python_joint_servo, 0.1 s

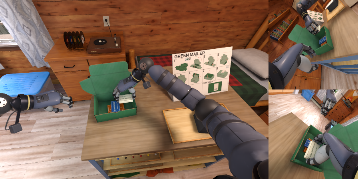R joints 53 25 -48 82 79 -79 -46, 554 -63 120, -1 1 -100, 6 100 1, 70, tips 15 3 124, 21 88 126, 4 89 125, -13 89 121, -28 86 109. L joints 61 68 -73 103 111 -38 -60, 535 233 153, 29 -16 -94, -29 93 -25, 30, tips 15 -24 124, 24 -69 125, 7 -69 125, -10 -40 66, -22 -39 59. Torso joints 760. Base. Head -12 46. Camera 129 -17 633, 68 -15 -72, -22 -98 0
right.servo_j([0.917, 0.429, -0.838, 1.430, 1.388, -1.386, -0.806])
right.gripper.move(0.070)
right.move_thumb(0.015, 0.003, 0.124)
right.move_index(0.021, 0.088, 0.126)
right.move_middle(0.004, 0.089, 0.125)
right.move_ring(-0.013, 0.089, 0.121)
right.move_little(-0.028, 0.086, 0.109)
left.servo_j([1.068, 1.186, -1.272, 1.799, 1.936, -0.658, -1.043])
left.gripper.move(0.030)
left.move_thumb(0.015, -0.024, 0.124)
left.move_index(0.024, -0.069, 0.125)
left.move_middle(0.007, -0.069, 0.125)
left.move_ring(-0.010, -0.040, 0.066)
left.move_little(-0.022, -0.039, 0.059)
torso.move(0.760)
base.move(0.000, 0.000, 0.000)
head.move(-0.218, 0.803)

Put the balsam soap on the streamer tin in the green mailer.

right.servo_j([0.959, 0.304, -0.875, 1.294, 1.354, -1.358, -0.851])
right.gripper.move(0.056)
right.move_thumb(0.015, 0.021, 0.124)
right.move_index(0.021, 0.078, 0.126)
right.move_middle(0.005, 0.084, 0.124)
right.move_ring(-0.013, 0.086, 0.121)
left.servo_j([1.068, 1.186, -1.271, 1.800, 1.937, -0.658, -1.043])
left.gripper.move(0.029)
left.move_little(-0.021, -0.039, 0.059)
